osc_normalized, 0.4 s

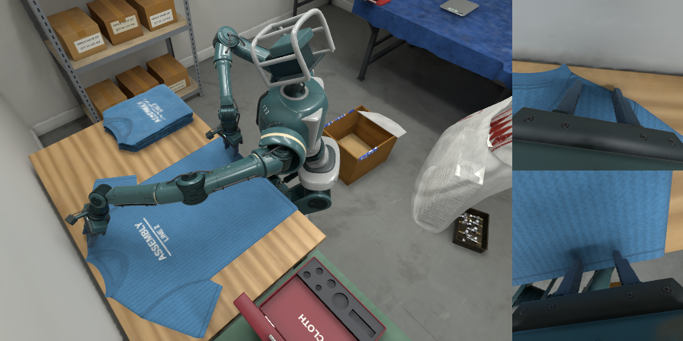R 265 60 823, 0 -1 -100, 77 -64 0, 50. L 669 546 827, 40 37 -84, 68 -74 0, 51. Base. Camera 6 935 1871, 10 -60 -80, -99 -17 0

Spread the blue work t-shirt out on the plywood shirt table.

[-0.002, -0.001, -0.018, 0.000, 0.000, 0.000, 0.08, 0.000, -0.001, -0.010, 0.000, 0.000, 0.000, 0.08, 0.000, 0.000, 0.000]
